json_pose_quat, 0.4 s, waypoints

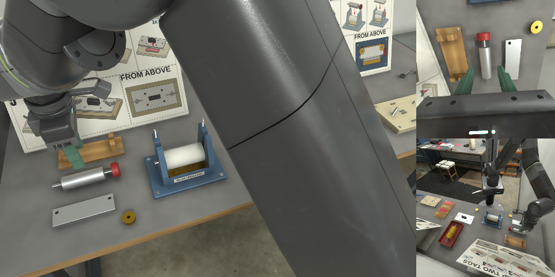R 654 131 97, -1 -1 -100, -93 37 0, 45. Base. Camera 210 187 535, 50 -47 -72, -66 -75 2
{"arm": {"position": [0.654, 0.131, 0.097], "rotation": [0.007, 0.563, -0.827, 0.004], "gripper": 0.045}, "base": [0.000, 0.000, 0.000]}

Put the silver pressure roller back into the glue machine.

{"arm": {"position": [0.655, 0.135, 0.019], "rotation": [0.008, 0.561, -0.827, 0.005], "gripper": 0.055}}
